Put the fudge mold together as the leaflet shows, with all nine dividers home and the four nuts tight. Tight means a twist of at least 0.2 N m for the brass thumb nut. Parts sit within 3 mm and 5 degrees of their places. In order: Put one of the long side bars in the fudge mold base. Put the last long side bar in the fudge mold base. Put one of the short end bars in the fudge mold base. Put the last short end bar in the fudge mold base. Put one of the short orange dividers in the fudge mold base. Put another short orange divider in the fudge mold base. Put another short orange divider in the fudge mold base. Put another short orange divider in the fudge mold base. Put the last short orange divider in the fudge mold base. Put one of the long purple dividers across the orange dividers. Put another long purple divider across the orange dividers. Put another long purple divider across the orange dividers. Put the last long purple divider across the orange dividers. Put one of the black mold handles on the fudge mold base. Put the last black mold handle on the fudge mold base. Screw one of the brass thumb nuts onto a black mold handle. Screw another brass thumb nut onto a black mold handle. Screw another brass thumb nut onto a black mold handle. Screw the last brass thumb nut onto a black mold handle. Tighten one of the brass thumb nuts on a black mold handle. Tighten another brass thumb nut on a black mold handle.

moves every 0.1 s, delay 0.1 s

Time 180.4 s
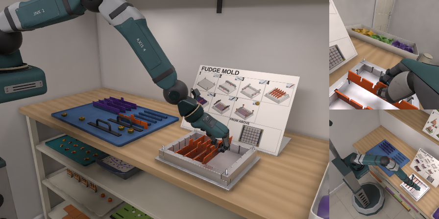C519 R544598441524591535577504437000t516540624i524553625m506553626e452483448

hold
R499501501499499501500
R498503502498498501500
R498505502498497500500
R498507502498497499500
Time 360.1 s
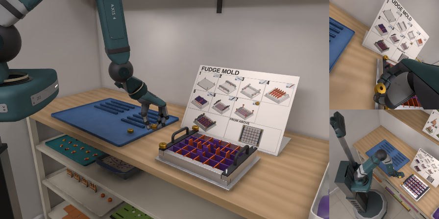C519 R494588459499600500594501534020t515528624i524562626m507562625e449450438

R543500454499513499500
R543501455499512500500
R543502455500512500500
R543503456500511499500
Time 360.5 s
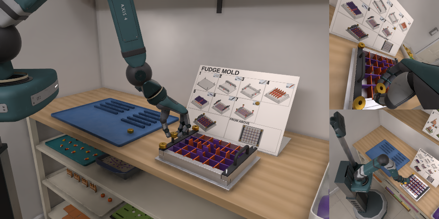C519 R512588442499600500599501516020t515528624i524562626m507562625e455453428

R543504455500510499500t502510498i498492497
R543505455499510500500
R542504456500509500500
R541503458500508499500
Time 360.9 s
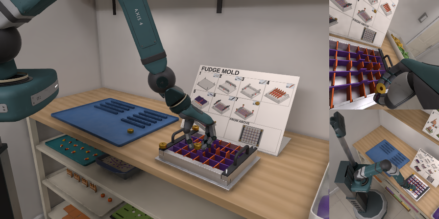C519 R529590424499600500600501502020t515527624i524562625m507562625e461459419

R538503460499507499500
R532505465499506499500t502512498m500498500
R522507476500504499500
R511509487
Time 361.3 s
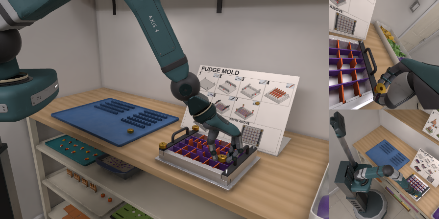C519 R543592411500600500600500493020t515527625i524562626m507562625e465466413

R504506495500501500500
hold
hold
hold
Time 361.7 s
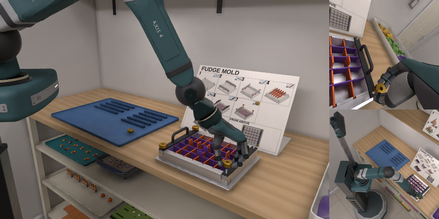C519 R544594410499600500600501492020t515527625i524562626m507562625e466468412

R500503500500501499500
R500506501501502499500
R500508501
R500506501
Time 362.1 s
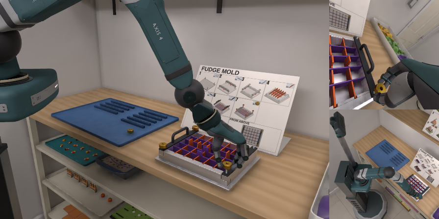C519 R544596410500600501600500491020t515527625i524562626m507562625e467469412

R500504501
hold
R500500500
hold
